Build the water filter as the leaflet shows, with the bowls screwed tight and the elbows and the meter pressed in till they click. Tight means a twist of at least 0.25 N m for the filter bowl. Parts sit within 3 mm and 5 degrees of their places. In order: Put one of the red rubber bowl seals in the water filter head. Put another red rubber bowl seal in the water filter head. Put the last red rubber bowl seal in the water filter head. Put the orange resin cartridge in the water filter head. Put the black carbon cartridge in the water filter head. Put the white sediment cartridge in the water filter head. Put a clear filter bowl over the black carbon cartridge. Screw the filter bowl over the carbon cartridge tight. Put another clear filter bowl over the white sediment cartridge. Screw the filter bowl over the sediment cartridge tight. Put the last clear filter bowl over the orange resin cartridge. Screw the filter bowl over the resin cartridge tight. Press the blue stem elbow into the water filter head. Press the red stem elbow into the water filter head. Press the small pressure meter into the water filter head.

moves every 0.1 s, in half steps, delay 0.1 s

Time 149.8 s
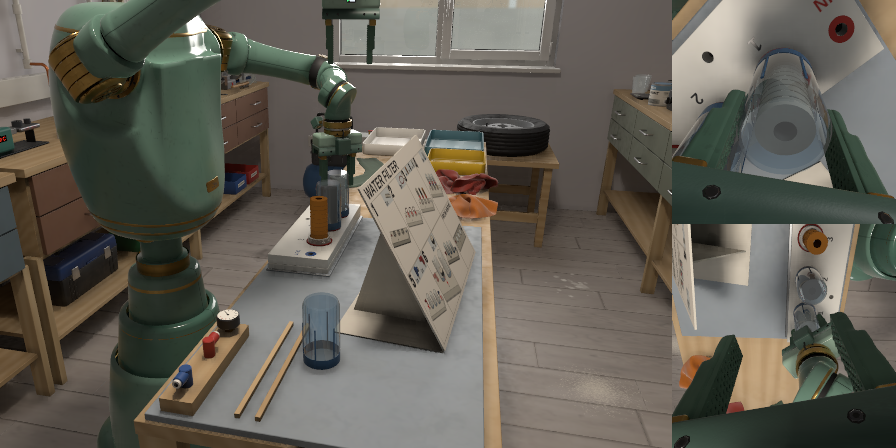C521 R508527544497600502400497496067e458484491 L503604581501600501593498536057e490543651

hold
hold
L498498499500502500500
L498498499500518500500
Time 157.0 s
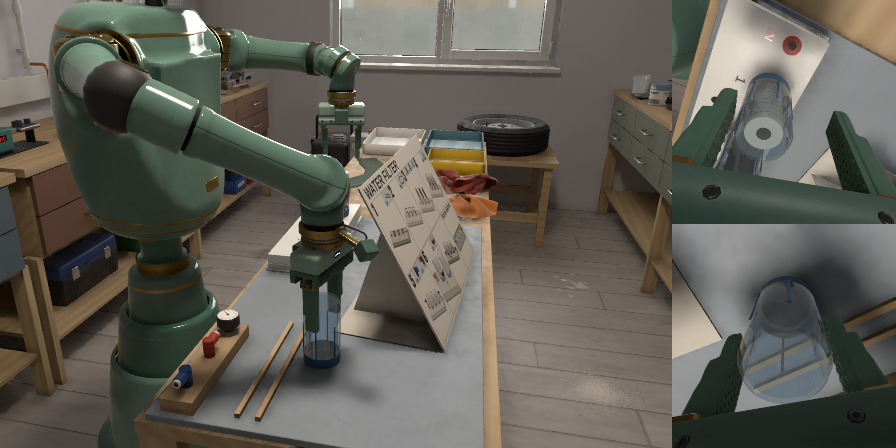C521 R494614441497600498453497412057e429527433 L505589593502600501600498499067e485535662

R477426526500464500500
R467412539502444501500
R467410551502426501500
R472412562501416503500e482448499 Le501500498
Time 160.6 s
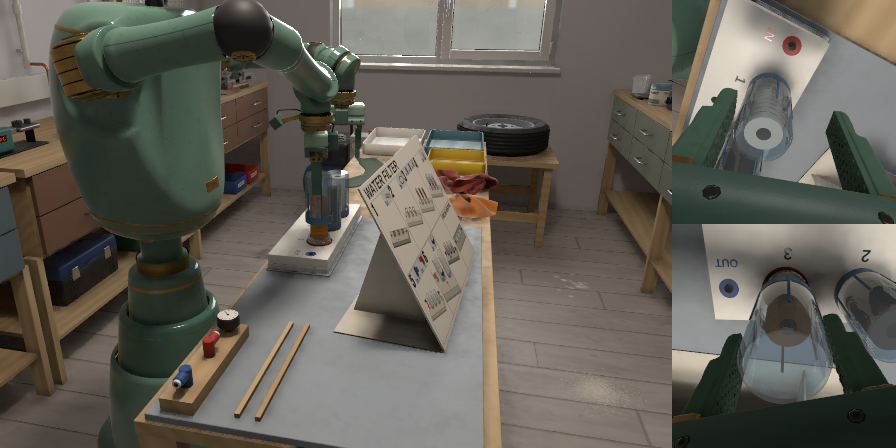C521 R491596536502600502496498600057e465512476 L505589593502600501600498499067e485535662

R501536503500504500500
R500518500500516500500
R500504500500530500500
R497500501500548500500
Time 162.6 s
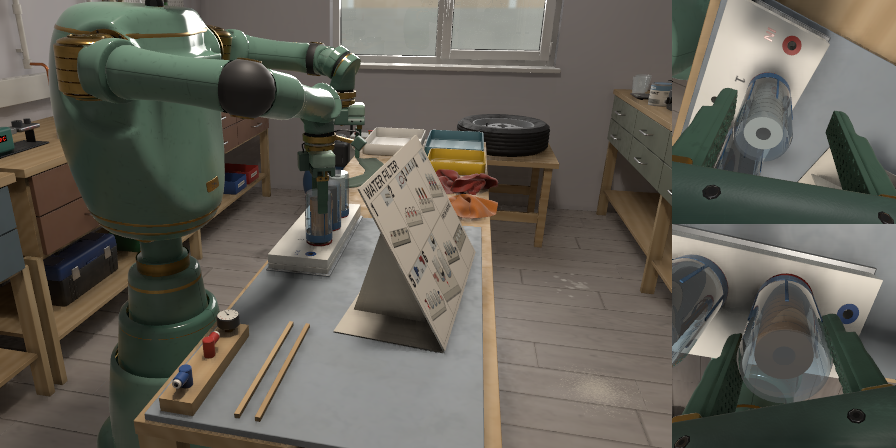C521 R490602538498600497511498401056e464531472 L506589592502600501600498499067e485535662

R497502501502614501500
R497502501502612501500
R497502501502612501500
R497502501502614501500
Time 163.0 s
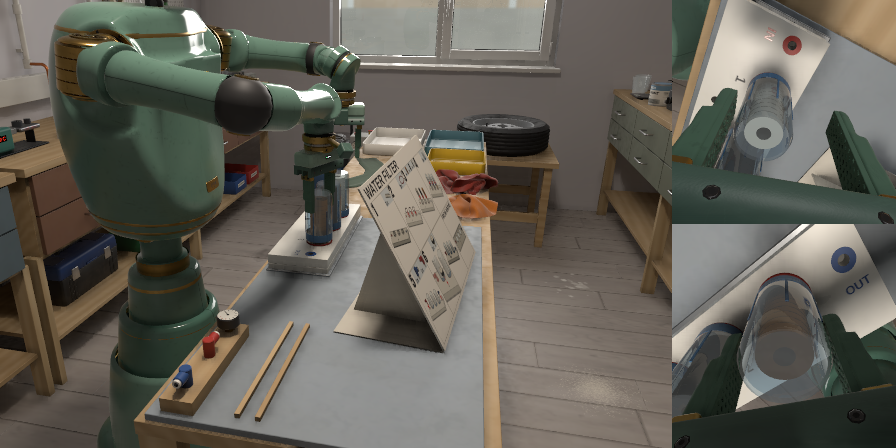C521 R491602538497600500425498434056e463539471 L505589592502600501600498499067e485535662

R497502501502612501500
R497502501500612500500
R497502501500606500500
R500502500502566501500
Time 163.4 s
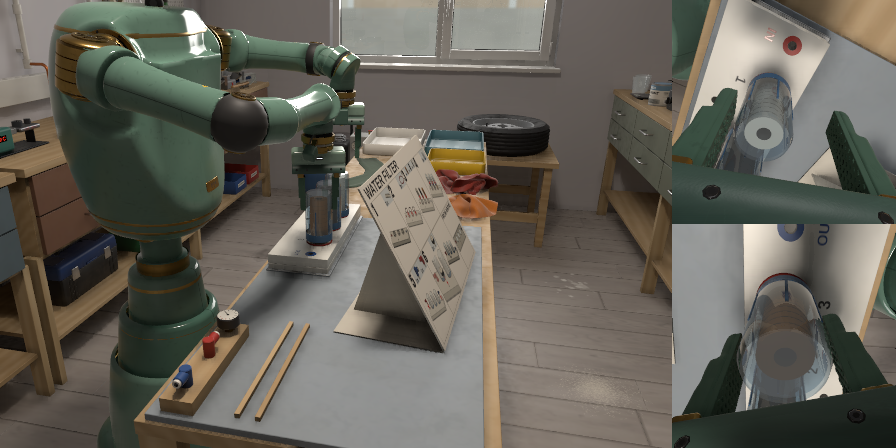C521 R491602538498600502400498502056e461544470 L505589593502600501600498499067e485535662

R500502500502524501500
hold
hold
R500500500500500500500
hold
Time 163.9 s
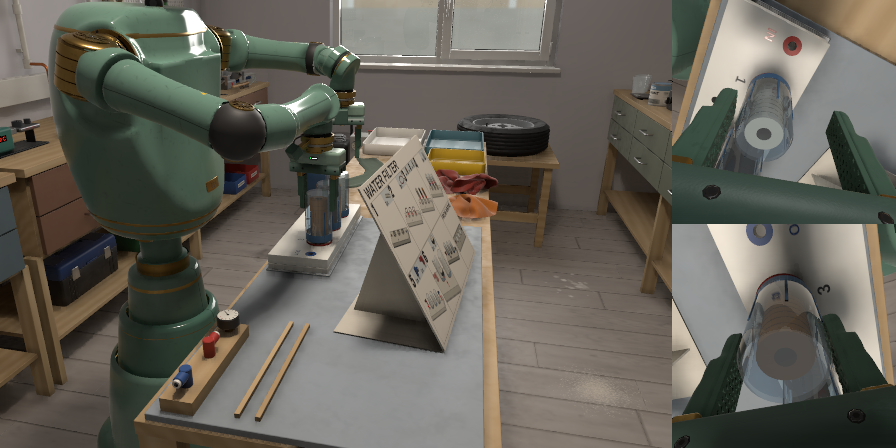C521 R491603537498600503405498531056e461547470 L505589593502600501600498499067e485535662

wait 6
R500500500500500500514
R500500500500500500511
hold
hold
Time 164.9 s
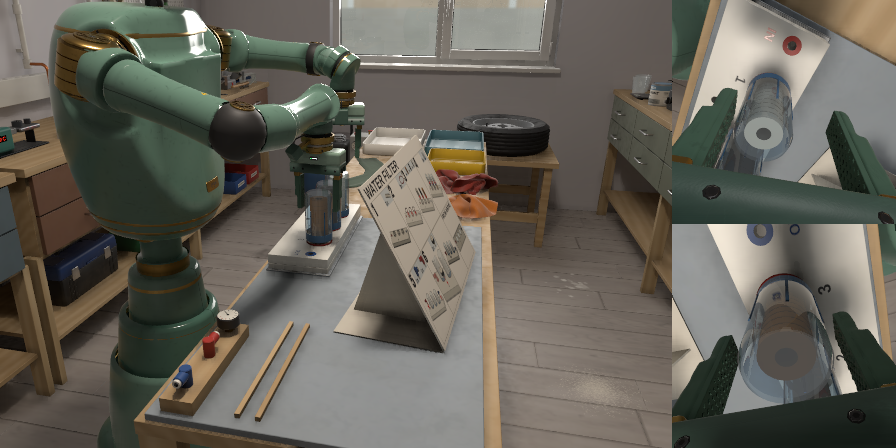C521 R492603537498600503405498531069e461547470 L505589593502600501600498499067e485535662

R497498501500488500500
R498498504500446500500
R500500504500404500500
R498500504500386500500
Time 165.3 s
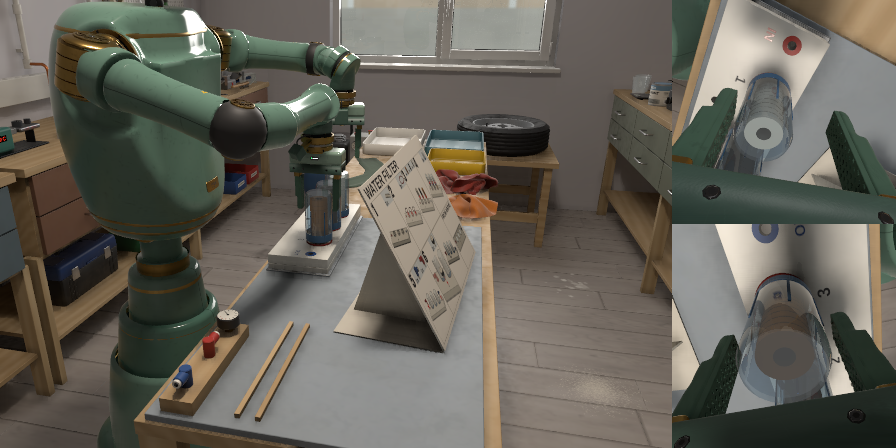C521 R491602538498600503401498514067e461545471 L505589593502600501600498499067e485535662

R497498501500382500500
R498498499500380500500
R501500498500382500500
R500500500500384500500
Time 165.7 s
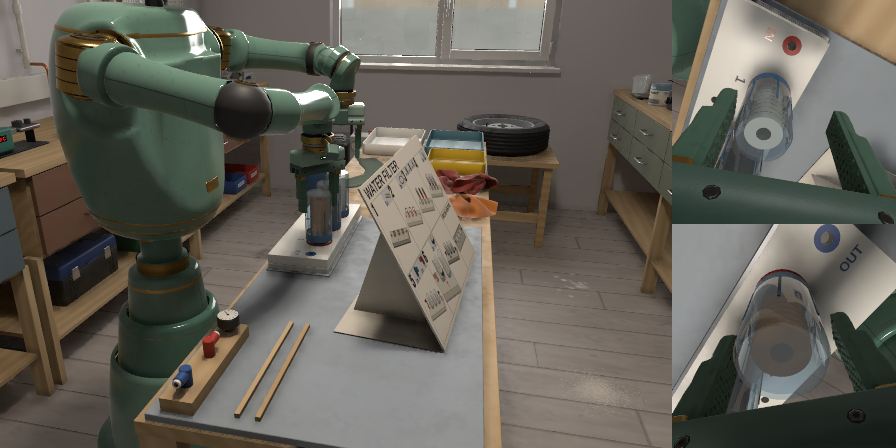C521 R490603538497600500426497432067e463538471 L505589593502600501600498499067e485535662

R500498500500384500500
R498498499502382501500
R497498501502382501500
R499498502501382498500
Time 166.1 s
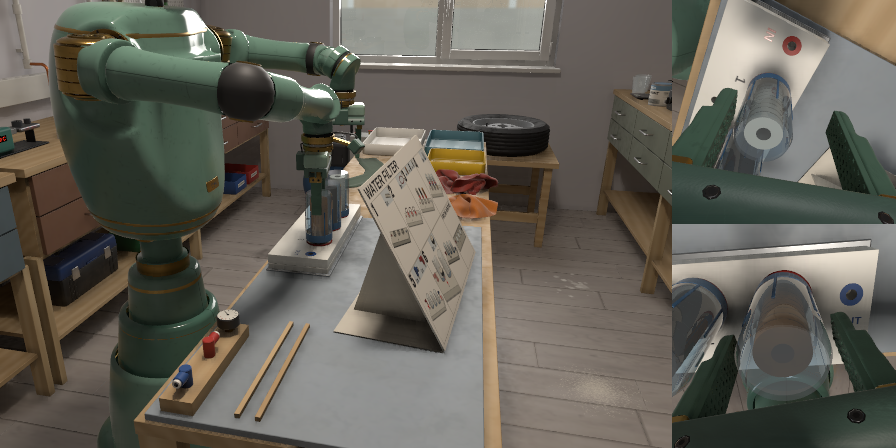C521 R489603538498600497505498400067e464531472 L505589593502600501600498499067e485535662

R500498500501382498500
R500500500500380500500
R500500500500380500500
R500500500500382500500
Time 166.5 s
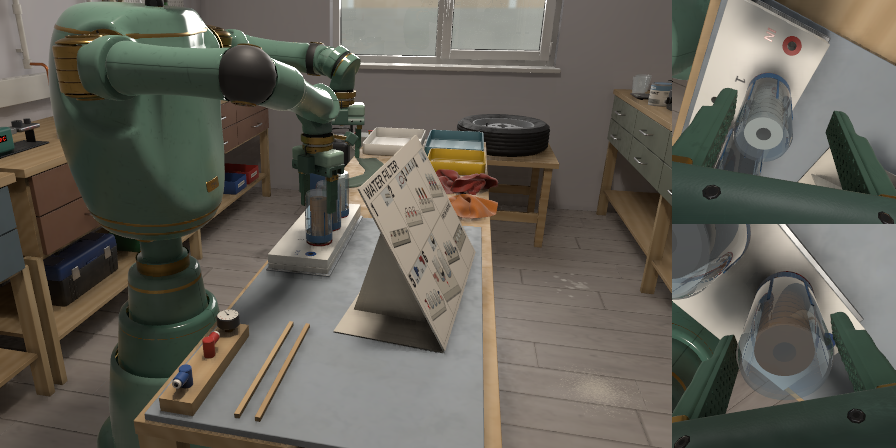C521 R489603537501600497581498442067e465525474 L505589593502600501600498499067e485535662

R498500499502382501500
R498498499502384501500
R500498500500384500500
R500498500500384500500
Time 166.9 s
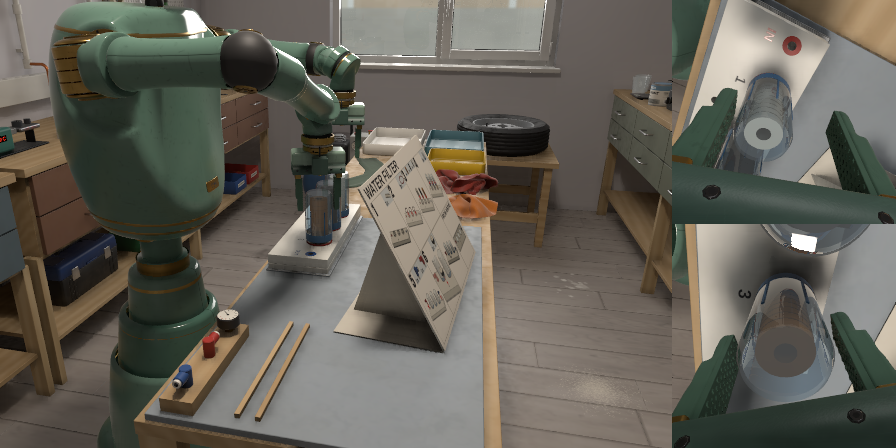C521 R490603536502600499596498527067e466520475 L505589593502600501600498499067e485535662

R500498500500382500500
R498500499500382500500
R500500500500394500484
R499500502500438500500
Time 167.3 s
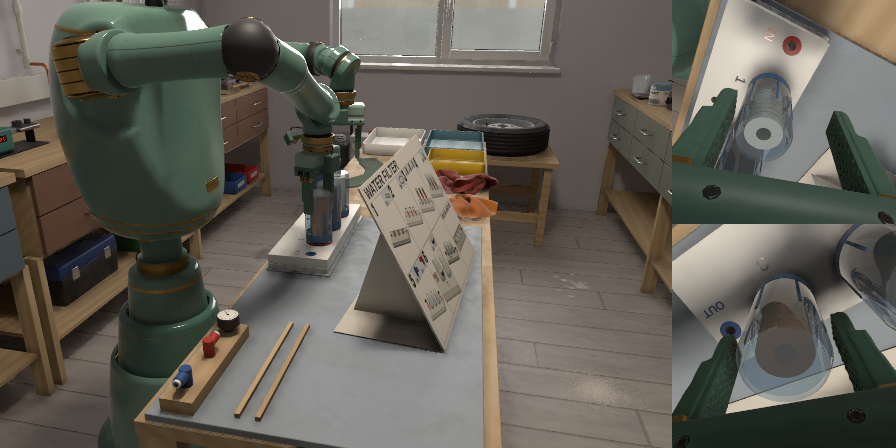C521 R491603536502600502531498595067e466515478 L505589593502600501600498499067e485535662

R499498502500480500500
hold
R497498501500512500500
R497498501500554500500
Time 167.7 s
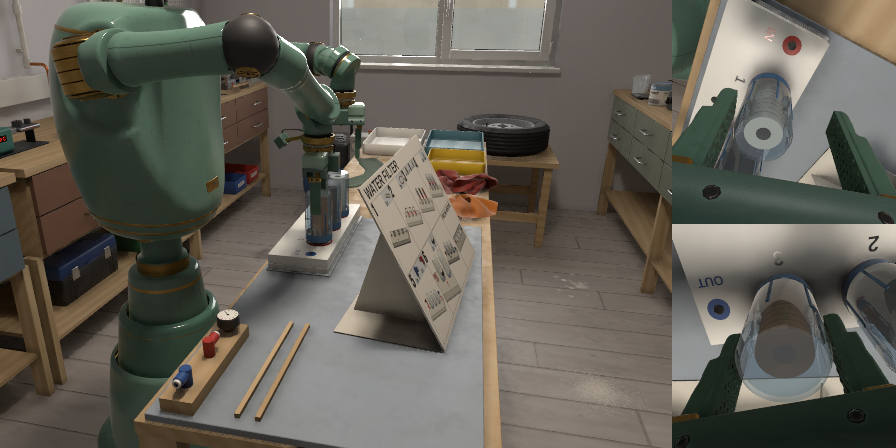C521 R492603536502600502513498599057e466515478 L505589592502600501600498499067e485535662

R497498501500596500500
R497498501500614500500
R497498501500620500500
R497498501500620500500
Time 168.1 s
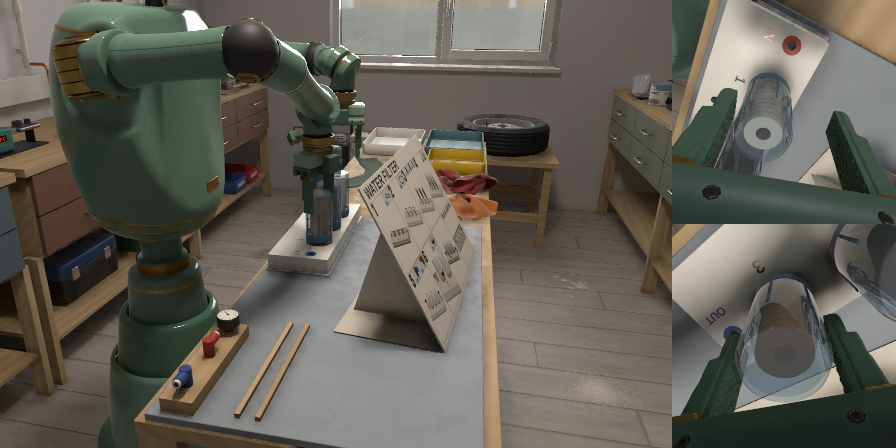C521 R491603536503600500575498567058e466518476 L506589593502600501600498499067e485535662

R497498501500620500500e498528487
R497498501500618500500
R497498501502618501500
R497498501502618501500
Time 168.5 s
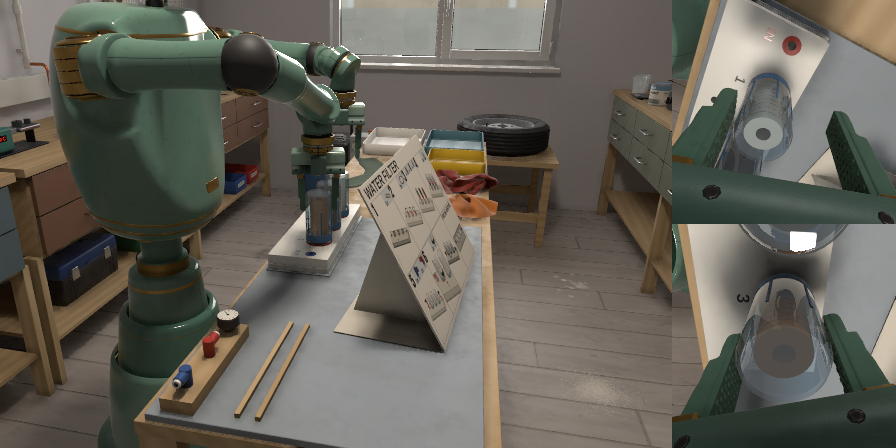C521 R490603536502600498600498495058e466522475 L506589593502600501600498499067e486535662

R497498501500618500500
R497498501500618500500
R497498501500620500500
R497498501500618500500
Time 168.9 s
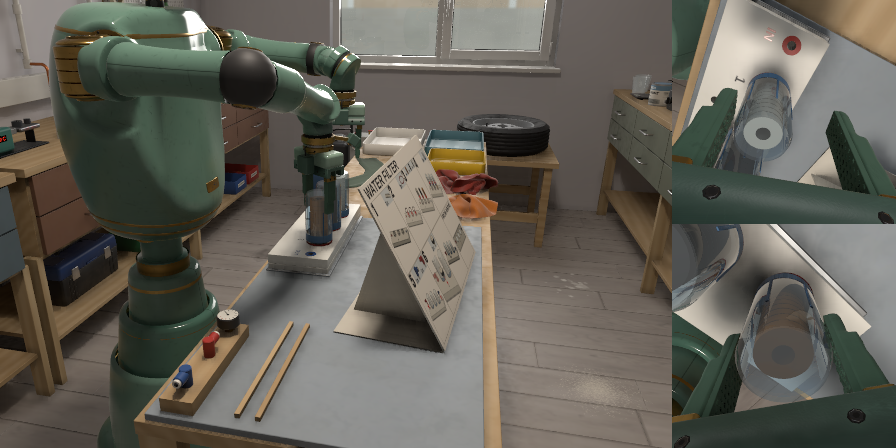C521 R490603537500600497559498419058e465527473 L506589593502600501600498499067e486535662

R497498501500618500500
R497498501500620500500
R497498501500616500500
R497498501500616500500
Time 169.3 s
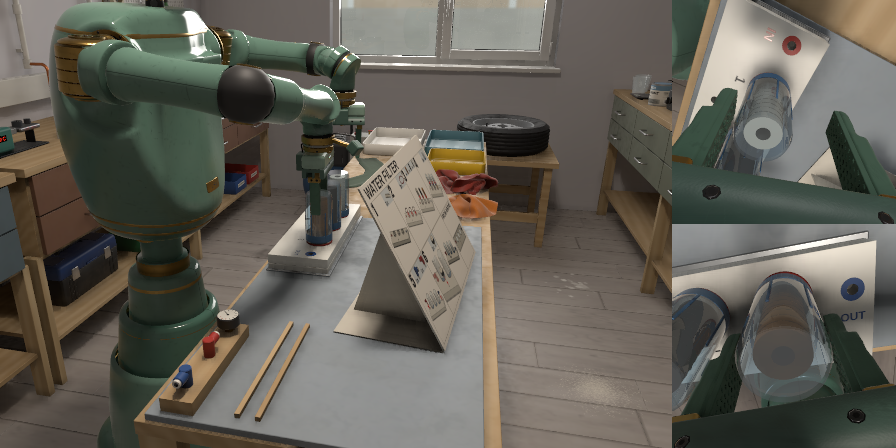C521 R490603538498600498473498404058e464533472 L506589593502600501600498499067e486535662

R497498501500618500500
R497498501502618501500
R497498501502618501500
R497498501502618501500
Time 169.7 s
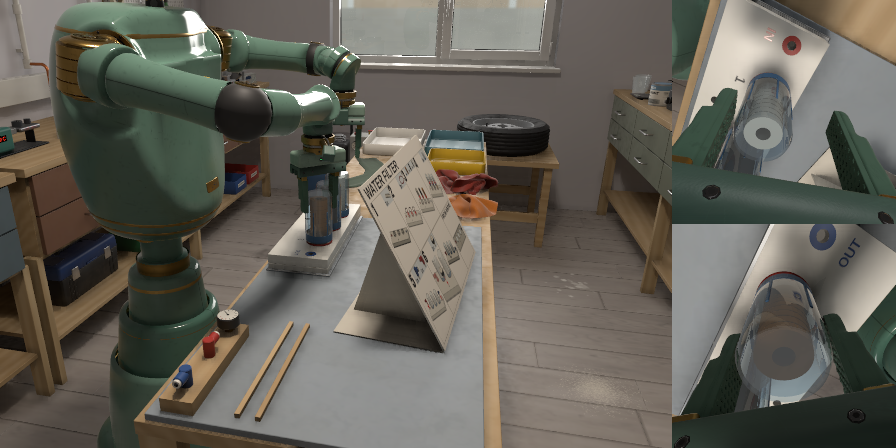C521 R491603538497600501409498460058e463540471 L506589593502600501600498499067e486535662

R497498501500608500500
R497498501500564500500
hold
hold
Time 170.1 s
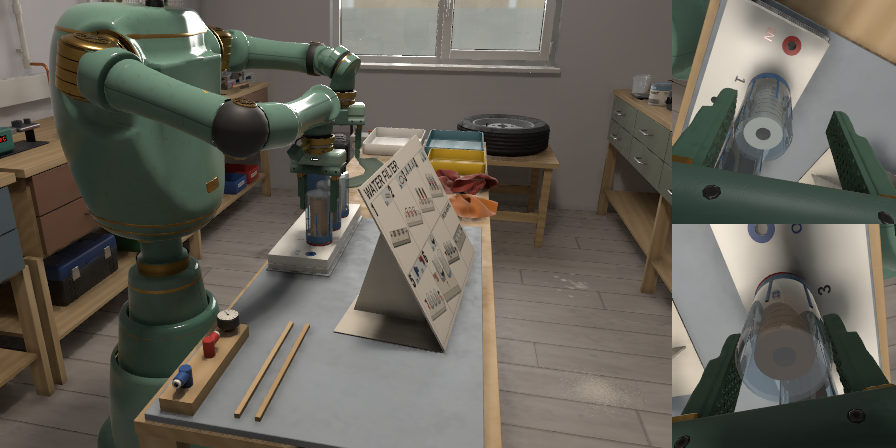C521 R492603538498600502405498531057e461546471 L506589593502600501600498499067e486535662

R497498501502500501515
R497498501502500501509
hold
R498500499500468500500
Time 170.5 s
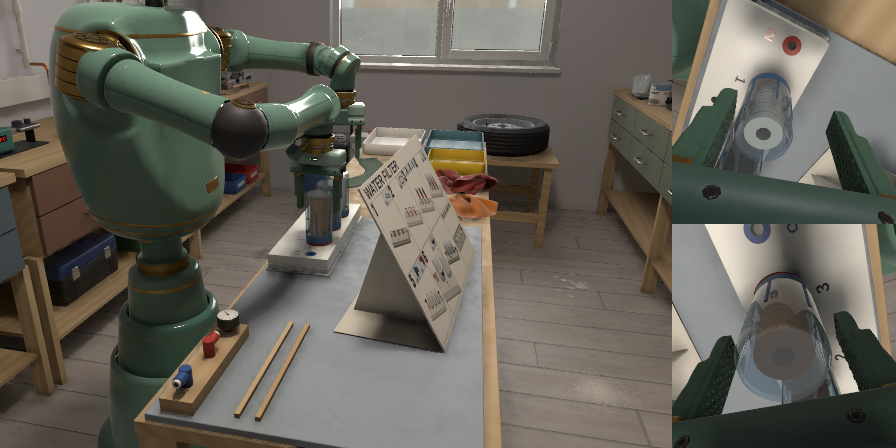C521 R491603538498600503405497531066e461546471 L505589593502600501600498499067e486535662

R500500500500420500500
R500498500501390498500
R500498500501384498500
R500498500500382500500
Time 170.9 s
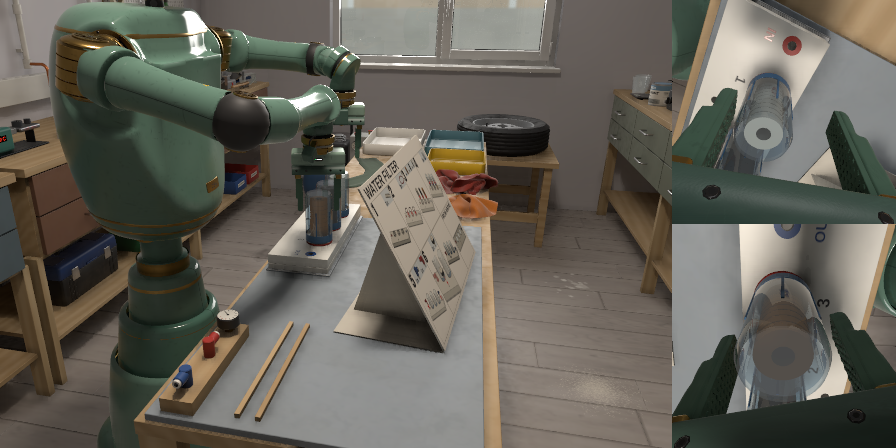C521 R491603538497600501404498471066e463540471 L505589593502600501600498499067e486535662

R499498502500384500500
R500498500500384500500
R498498499500382500500
R498498499501382498500
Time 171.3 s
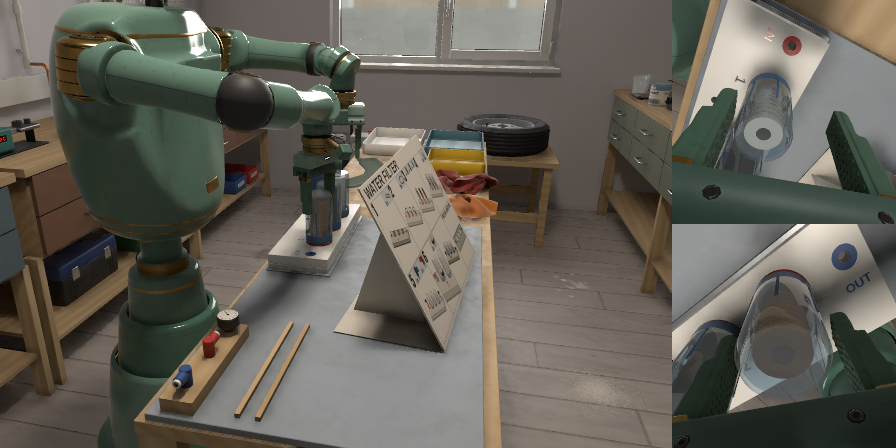C521 R490603538497600498462497408066e464533472 L505589593502600501600498499067e486535662

R499500502501382498500
R499500502500382500500
R500498500500382500500
R500498500500382500500
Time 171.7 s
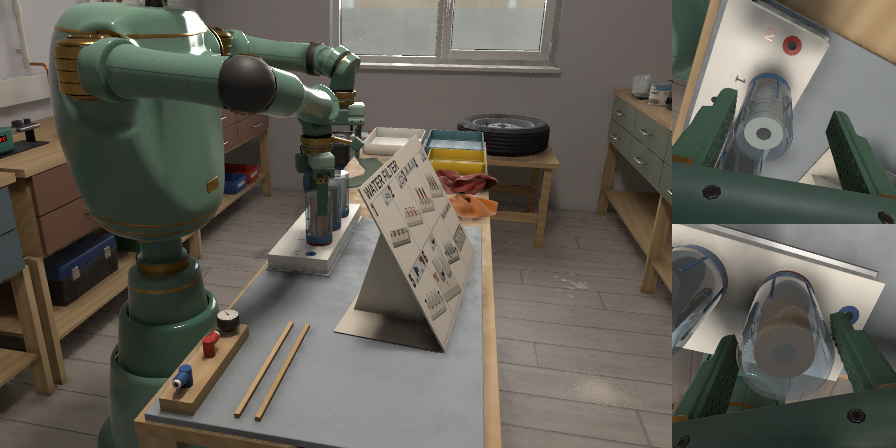C521 R489603538499600497538498407066e465528473 L505589593502600501600498499067e486535662

R500498500500384500500
R500498500502382501500
R500498500502382501500
R500498500500384500500
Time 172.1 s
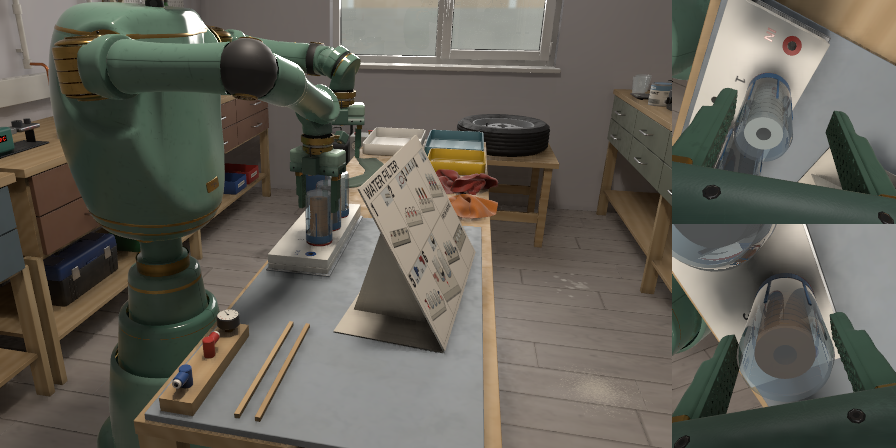C521 R490603536502600498598498482066e466521475 L505589593502600501600498499067e486535662

R498500499500384500500
R498500499500384500500
R498498499500384500500
R498498499500382500500
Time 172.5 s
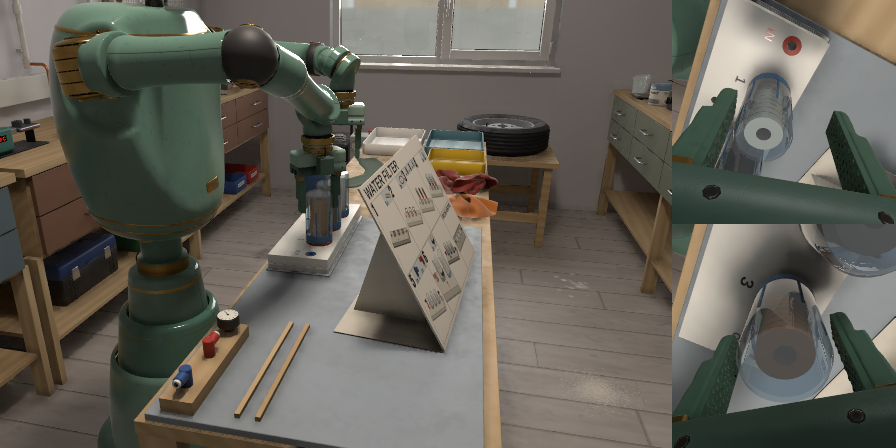C521 R491603536503600500576498565066e466517477 L505589593502600501600498499067e486535662

R499498502500384500485
R497500501500412500500
R498500499500460500500
hold
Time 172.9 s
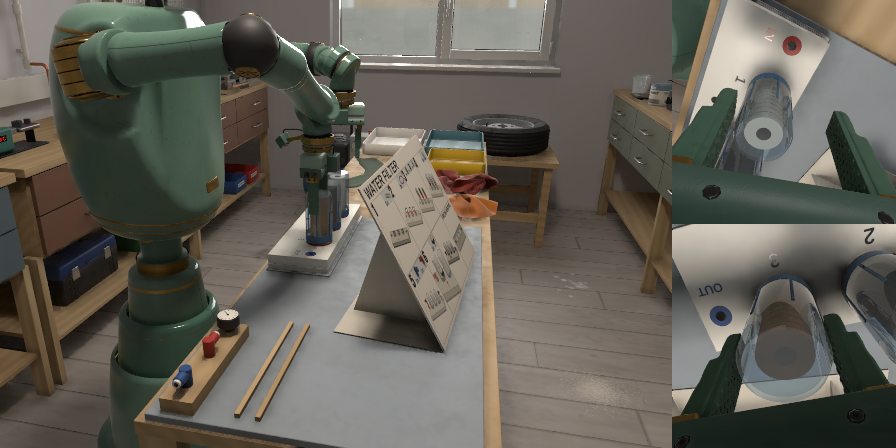C521 R491603536502600502517498599058e466514478 L505589593502600501600498499067e486535662

hold
R500500500500532500500
R500500500500580500500
R500500500500610500500
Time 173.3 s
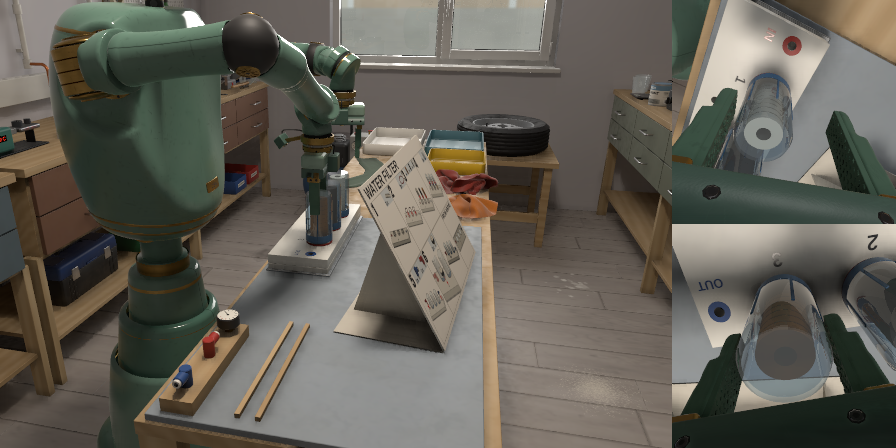C521 R491603536502600502522498598058e466515478 L505589593502600501600498499067e486535662

R500500500500616500500
R500500500500616500500e498524487
R498500499500618500500
R498500499500618500500
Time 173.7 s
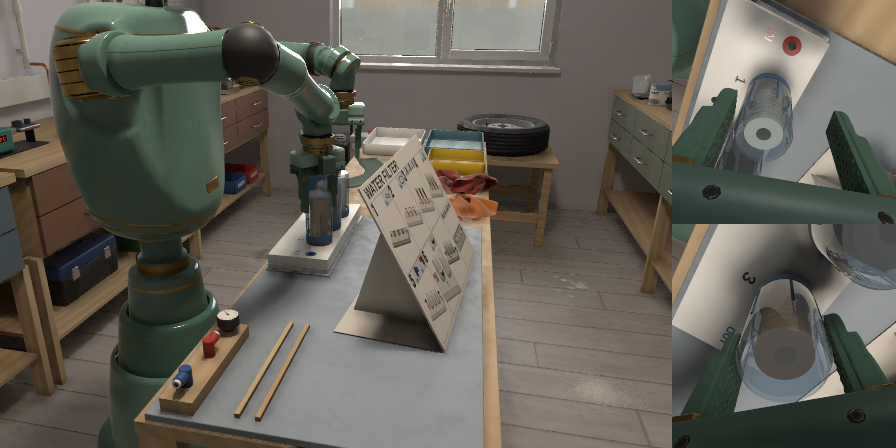C521 R491603536503600499588498548058e466519476 L505589593502600501600498499067e485535662

R498500499502618501500
R498500499502618501500
R498500499500618500500
R498500499500616500500
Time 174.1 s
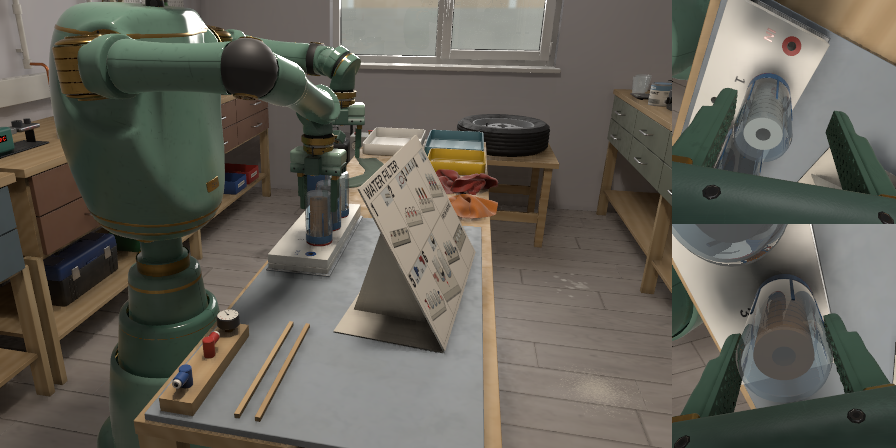C521 R490603537501600497587498451058e465525474 L506589593502600501600498499067e485535662

R496500498500618500500
R496500498500618500500
R496500498500618500500
R496500500500618500500
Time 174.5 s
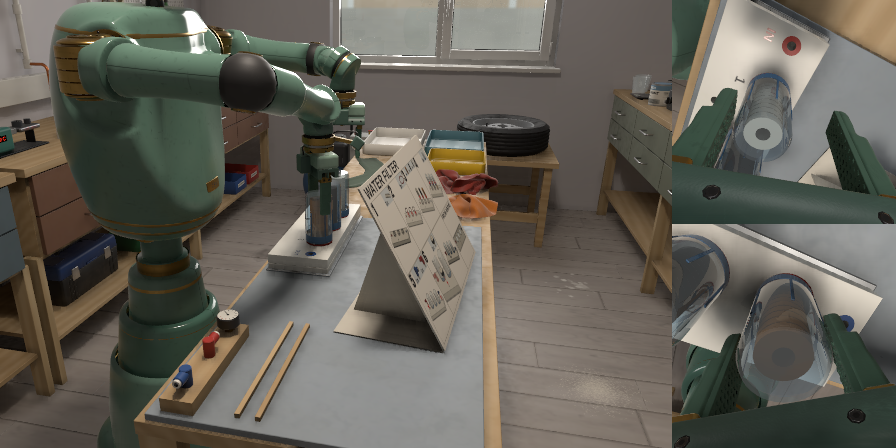C521 R490603538499600497517498402058e465530472 L506589593502600501600498499067e486535662

R496500500500616500500
R497500501500616500500
R496500503502616501500
R496500503502618501500
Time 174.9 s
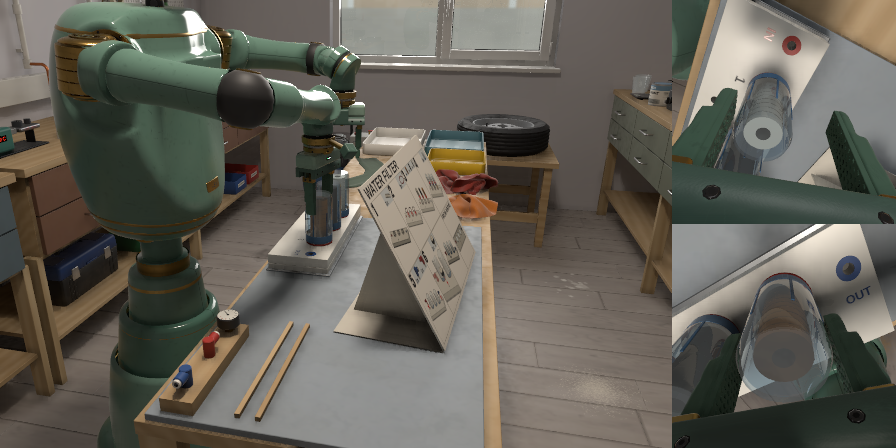C521 R490603538497600499444497417058e464535471 L506589592502600501600498499067e486535662

R496500503502618501500
R496500503502618501500
R496500503500618500500
R498500504500586500500
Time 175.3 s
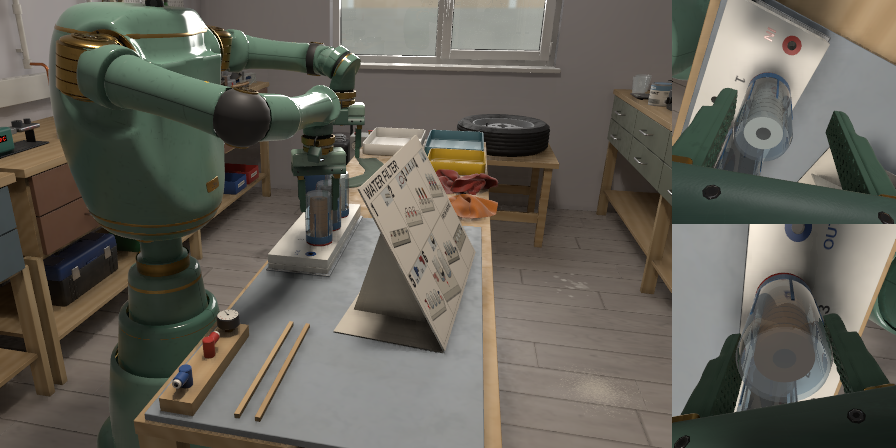C521 R491603538497600501400497493058e462542471 L505589592502600501600498499067e486535662

R498500504502538501500
hold
hold
R498500504502498501515
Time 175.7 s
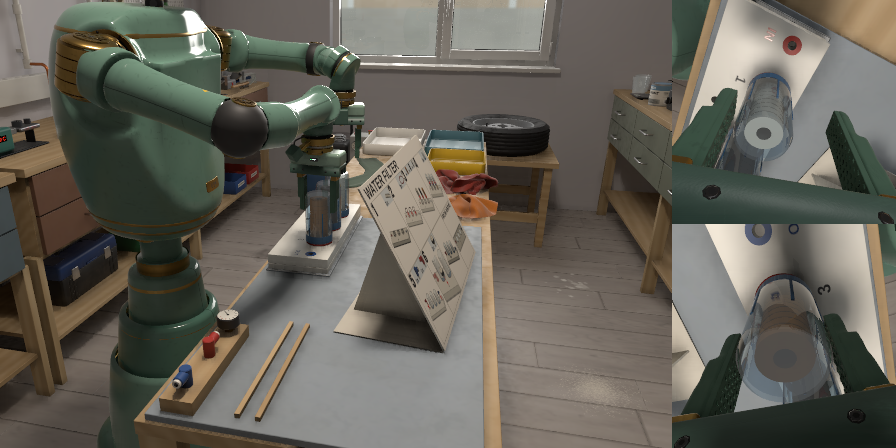C521 R492603538498600502405497532058e461545471 L505589592502600501600498499067e486535662

R498500504502498501509
hold
R500498500
R500498500500488500500
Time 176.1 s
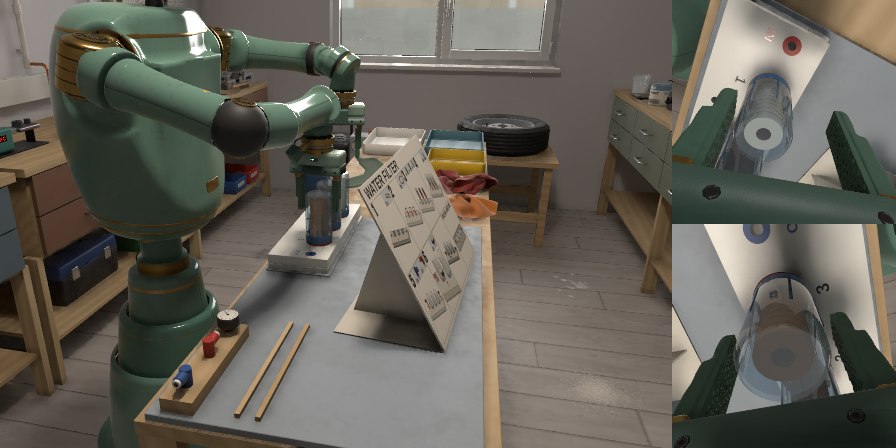C521 R491604538498600503405497531067e461546471 L505589593502600501600498499067e485535662

R500498500501448498500
R498500499501406498500
R498498499500388500500
R500498500500384500500
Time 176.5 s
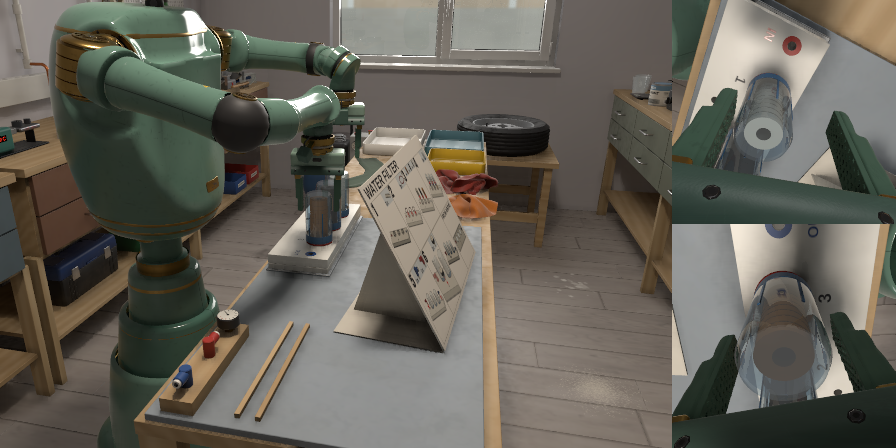C521 R491604538497600502401497484067e463541471 L505589593502600501600498499067e486535662

R500498500500386500500
R498500499500388500500
R497500501500386500500
R497498501501386498500
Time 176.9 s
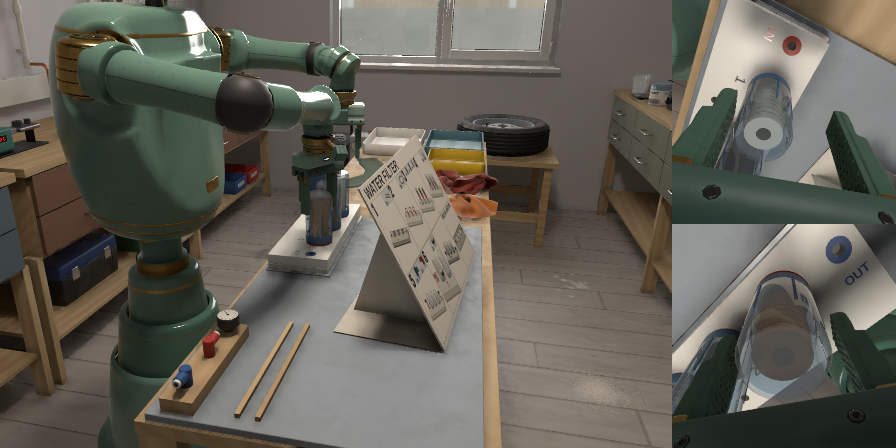C521 R490603538497600499440497420067e464535471 L505589593502600501600498499067e486535662

R500498500501386498500
R500498500500386500500
R500498500500386500500
R498498499500386500500
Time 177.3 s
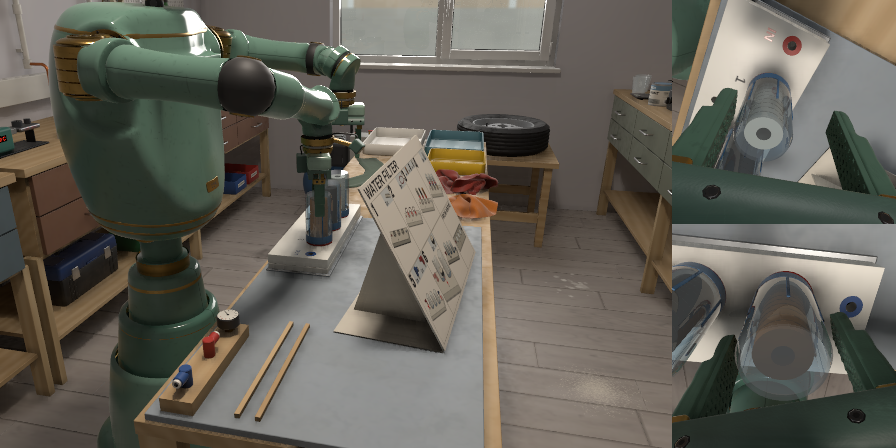C521 R489603537499600497522498402067e465529472 L505589593502600501600498499067e486535662

R498498499500386500500
R497500501500386500500
R499500502500386500500
R500498500502384501500
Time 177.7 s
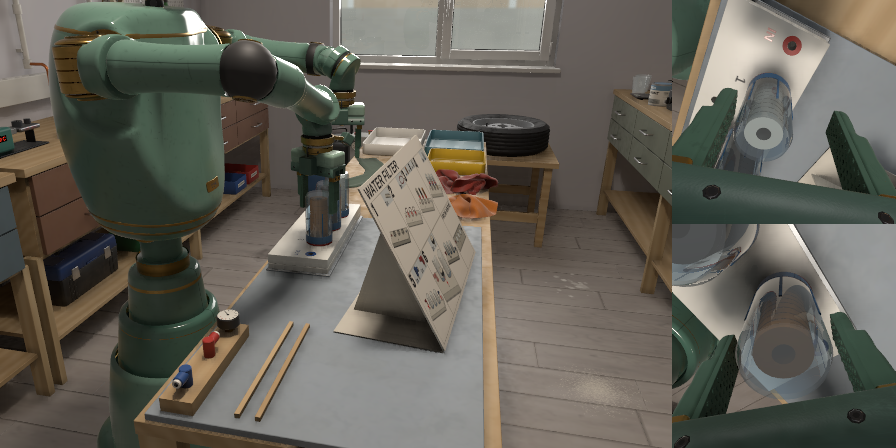C521 R489604536502600497593498463067e466522475 L505589593502600501600498499067e486535662

R500498500502384501500
R500498500500388500500
R498500499500388500500
R500500500500386500500
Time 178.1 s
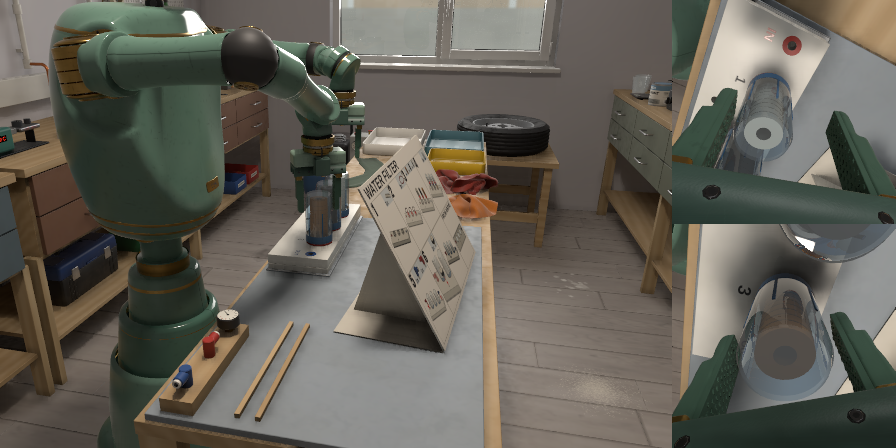C521 R491603536503600500588498547067e466518476 L505589593502600501600498499067e486535662

R497500501500384500500
R498498499500396500485
R498498499500438500500
hold
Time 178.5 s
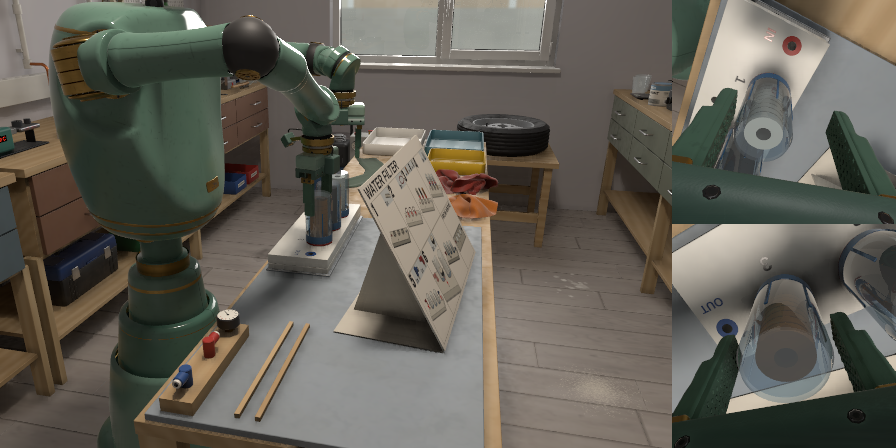C521 R491603536502600502534498594057e466515478 L505589593502600501600498499067e486535662

hold
R500500500500512500500
R500500500500550500500
R500500500500588500500
